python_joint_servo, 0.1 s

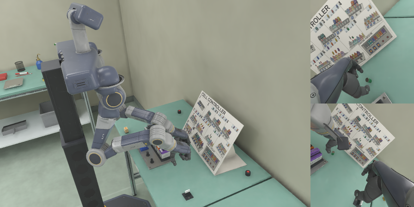R joints -1 -17 37 122 33 -78 -36, 328 -319 142, 0 0 -100, 100 8 0, 31, tips 15 15 124, 15 79 125, 6 43 74, -10 41 66, -21 39 60. L joints -45 22 -13 69 -25 -67 55, 425 -139 52, 1 0 -100, -99 14 0, 27, tips 15 -18 124, 15 -76 125, 6 -44 74, -10 -40 66, -22 -39 60. Torso joints 681. Base. Camera -68 -1171 986, 29 82 -49, 92 -38 -9
right.servo_j([-0.009, -0.300, 0.646, 2.129, 0.568, -1.354, -0.621])
right.gripper.move(0.031)
right.move_thumb(0.015, 0.015, 0.124)
right.move_index(0.015, 0.079, 0.125)
right.move_middle(0.006, 0.043, 0.074)
right.move_ring(-0.010, 0.041, 0.066)
right.move_little(-0.021, 0.039, 0.060)
left.servo_j([-0.788, 0.392, -0.224, 1.197, -0.437, -1.171, 0.956])
left.gripper.move(0.027)
left.move_thumb(0.015, -0.018, 0.124)
left.move_index(0.015, -0.076, 0.125)
left.move_middle(0.006, -0.044, 0.074)
left.move_ring(-0.010, -0.040, 0.066)
left.move_little(-0.022, -0.039, 0.060)
torso.move(0.681)
base.move(0.000, 0.000, 0.000)

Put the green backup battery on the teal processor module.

right.gripper.move(0.032)
right.move_middle(0.006, 0.043, 0.073)
left.servo_j([-0.791, 0.388, -0.228, 1.123, -0.454, -1.103, 1.001])
left.gripper.move(0.022)
left.move_thumb(0.015, -0.022, 0.124)
left.move_index(0.016, -0.071, 0.125)
left.move_middle(0.006, -0.044, 0.073)
left.move_little(-0.021, -0.039, 0.059)
